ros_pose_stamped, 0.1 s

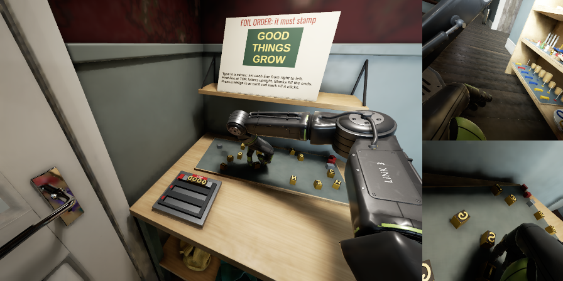R 486 -435 884, 0 0 -100, -22 -98 0, 21, tips 15 22 124, 15 72 126, 6 43 74, -10 40 66, -21 39 59. L -62 380 401, -65 52 -56, 66 75 -7, 96, tips 15 12 123, 21 -106 124, 4 -106 125, -13 -107 122, -28 -104 102. Base. Head -26 31. Camera 102 -41 1298, 77 -38 -51, -44 -90 0
right_pose: {position: {x: 0.4856, y: -0.4346, z: 0.8840}, orientation: {x: -0.994, y: 0.109, z: 0.000, w: 0.001}}
right_gripper: {position: 0.0208}
right_thumb: {thumb_x: 0.0147, thumb_y: 0.0218, thumb_z: 0.1241}
right_index: {index_x: 0.0150, index_y: 0.0719, index_z: 0.1256}
right_middle: {middle_x: 0.0064, middle_y: 0.0434, middle_z: 0.0744}
right_ring: {ring_x: -0.0097, ring_y: 0.0402, ring_z: 0.0664}
right_little: {little_x: -0.0215, little_y: 0.0393, little_z: 0.0593}
left_pose: {position: {x: -0.0620, y: 0.3800, z: 0.4011}, orientation: {x: -0.325, y: -0.822, z: -0.137, w: 0.447}}
left_gripper: {position: 0.0960}
left_thumb: {thumb_x: 0.0150, thumb_y: 0.0120, thumb_z: 0.1231}
left_index: {index_x: 0.0211, index_y: -0.1057, index_z: 0.1242}
left_middle: {middle_x: 0.0040, middle_y: -0.1062, middle_z: 0.1253}
left_ring: {ring_x: -0.0126, ring_y: -0.1069, ring_z: 0.1215}
left_little: {little_x: -0.0282, little_y: -0.1044, little_z: 0.1022}
base: {forward: 0.0000, left: 0.0000, turn_left: 0.000}
head: {pan: -0.452, tilt: 0.535}

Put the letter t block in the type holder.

right_pose: {position: {x: 0.4855, y: -0.4344, z: 0.8843}, orientation: {x: -0.994, y: 0.109, z: 0.000, w: 0.001}}
right_gripper: {position: 0.0160}
right_thumb: {thumb_x: 0.0147, thumb_y: 0.0268, thumb_z: 0.1241}
right_index: {index_x: 0.0149, index_y: 0.0658, index_z: 0.1256}
right_middle: {middle_x: 0.0064, middle_y: 0.0438, middle_z: 0.0738}
right_ring: {ring_x: -0.0097, ring_y: 0.0402, ring_z: 0.0665}
right_little: {little_x: -0.0213, little_y: 0.0393, little_z: 0.0594}
left_pose: {position: {x: -0.0620, y: 0.3802, z: 0.4010}, orientation: {x: -0.325, y: -0.822, z: -0.136, w: 0.447}}
base: {forward: 0.0001, left: 0.0001, turn_left: 0.000}
